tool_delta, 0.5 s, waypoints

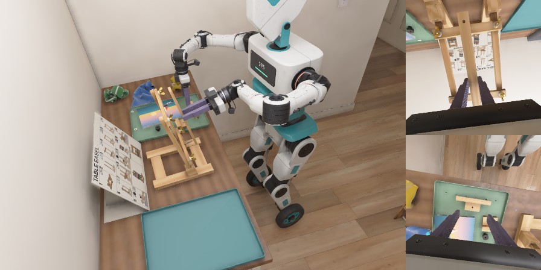R -171 923 1270, 0 100 0, 26 0 -97, 83. L -143 755 925, -93 22 -30, 31 0 -95, 27. Base. Camera 1042, -6 69 72, 100 9 0

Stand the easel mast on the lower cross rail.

R500500500500500500500 L499501504499500501473
